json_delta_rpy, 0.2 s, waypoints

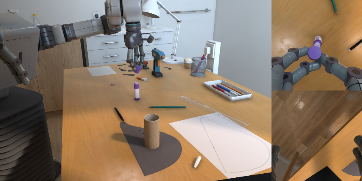R 597 -276 233, 0 0 -100, 0 100 0, 126, tips 0 -75 146, 12 74 147, -12 74 147. L 651 267 149, 0 5 -100, 0 -100 -5, 4, tips 0 11 144, 12 -21 148, -12 1 140. Camera 1086 -519 390, -46 81 -36, 88 48 -3

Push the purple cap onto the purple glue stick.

{"left": {"position": {"x": 0.2, "y": 0.2, "z": -0.3}, "grip": 0.00, "thumb": {"thumb_x": 0.0, "thumb_y": -15.5, "thumb_z": -7.4}, "index": {"index_x": 0.0, "index_y": 30.0, "index_z": -14.0}, "middle": {"middle_x": 0.0, "middle_y": 1.0, "middle_z": -0.7}}}
